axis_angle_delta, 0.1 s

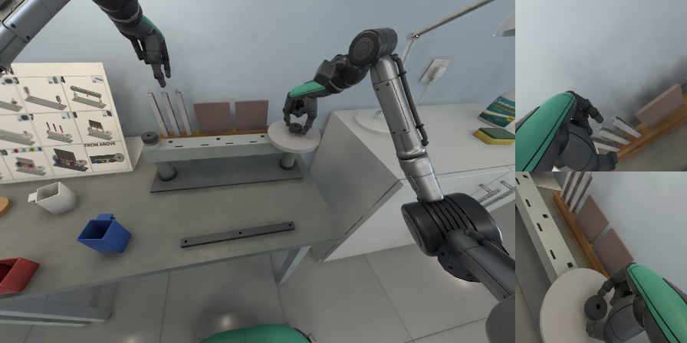R 614 -184 160, 0 -1 -100, 83 56 -1, 25, tips 14 19 125, 16 74 126, 7 45 74, -10 41 65, -22 39 59. L 733 158 247, 0 0 -100, -100 -1 0, 31, tips 15 -15 124, 15 -78 125, 6 -43 74, -10 -40 66, -21 -39 60. Base. Head -8 30. Camera 215 -12 415, 67 -12 -73, -13 -99 4

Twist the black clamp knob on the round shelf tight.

right position: 0.0 0.0 0.0; gripper: 1.6; thumb: -1.9 0.7 0.0; index: 1.7 -0.7 0.0; middle: 0.0 0.0 0.0; ring: 0.0 0.0 0.0; little: 0.0 0.0 -0.1
left position: 0.0 0.0 0.0; gripper: 3.1; thumb: 0.0 0.1 0.0; index: 0.0 0.0 0.0; middle: 0.0 0.0 0.0; ring: 0.0 0.0 0.0; little: 0.0 0.0 0.0
base: 0.0 0.0 0.0
